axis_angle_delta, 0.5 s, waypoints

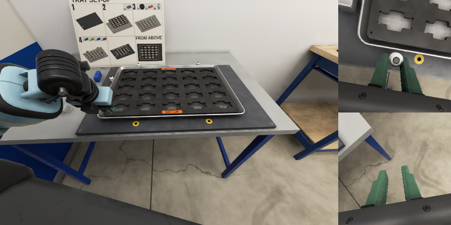R 436 -488 140, 48 -12 -87, -22 -98 1, 24. L 454 303 108, 41 9 -91, 22 -98 0, 21. Base. Camera 192 18 433, 66 15 -73, 22 -98 0

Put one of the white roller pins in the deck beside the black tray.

right position: 0.0 0.0 0.0; rotation: 0.74 -0.51 0.43 0.1
left position: -0.4 -8.1 -3.3; rotation: -0.28 0.09 0.96 2.5; gripper: 1.4
base: 0.0 0.0 0.0
